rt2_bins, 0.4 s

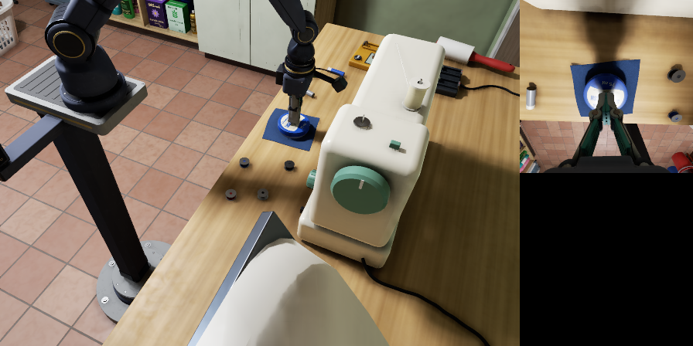R 481 221 893, 0 0 -100, 9 -100 0, 0. Camera 706 -486 1525, -27 60 -75, 91 42 1

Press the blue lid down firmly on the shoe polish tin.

0 128 128 128 128 128 128 151
